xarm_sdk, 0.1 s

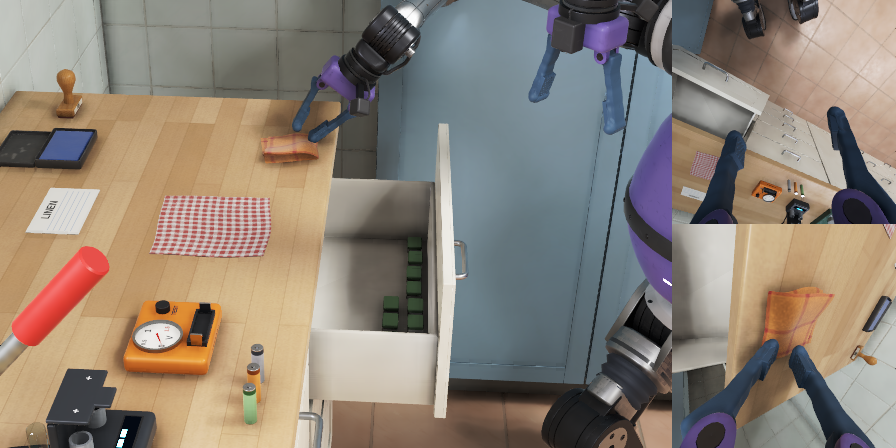R 437 -572 286, 44 -44 -79, 56 -56 62, 16. L 441 -58 512, 0 0 -100, 0 100 0, 100. Camera 1480 675 1103, -56 -64 -52, -75 66 1
right.set_servo_cartesian([437.3, -572.1, 285.8, 141.9, -0.1, 45.0])
right.set_gripper_position(133)
left.set_servo_cartesian([440.9, -58.4, 511.9, -179.9, 0.0, -179.9])
left.set_gripper_position(850)

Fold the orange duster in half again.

right.set_servo_cartesian([439.2, -575.5, 279.5, 147.7, -0.1, 45.0])
right.set_gripper_position(140)
left.set_servo_cartesian([441.4, -58.9, 511.6, -180.0, 0.0, -179.9])
